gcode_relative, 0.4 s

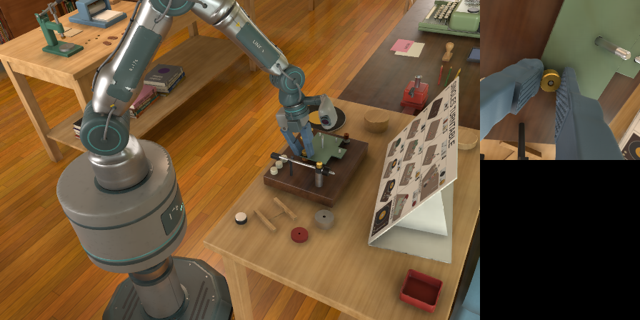R 550 184 70, 23 -5 -97, 95 -21 24, 19. Base. Camera 662 -810 876, -24 73 -63, 97 23 -10

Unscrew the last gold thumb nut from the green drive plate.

G91 G1 X-0.5 Y5.3 Z0.8 A0.1 B0.1 C33.4 S12.9
